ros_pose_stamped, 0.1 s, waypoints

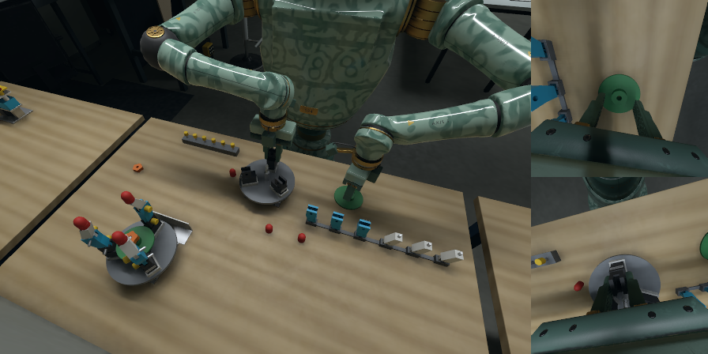R 363 -50 95, 0 0 -100, -1 100 0, 23. L 364 189 42, 0 0 -100, -97 24 0, 50. Base. Camera 825 109 615, -58 -23 -79, -35 94 -2
right_pose: {position: {x: 0.3631, y: -0.0502, z: 0.0954}, orientation: {x: 0.007, y: -1.000, z: 0.001, w: 0.001}}
right_gripper: {position: 0.0229}
left_pose: {position: {x: 0.3644, y: 0.1889, z: 0.0423}, orientation: {x: 0.615, y: -0.788, z: 0.000, w: 0.001}}
left_gripper: {position: 0.0499}
base: {forward: 0.0000, left: 0.0000, turn_left: 0.000}

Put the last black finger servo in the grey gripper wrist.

right_pose: {position: {x: 0.3635, y: -0.0501, z: 0.0933}, orientation: {x: 0.007, y: -1.000, z: 0.000, w: 0.001}}
right_gripper: {position: 0.0004}
left_pose: {position: {x: 0.3645, y: 0.1889, z: 0.0398}, orientation: {x: 0.615, y: -0.788, z: 0.000, w: 0.001}}
base: {forward: 0.0001, left: 0.0006, turn_left: 0.000}
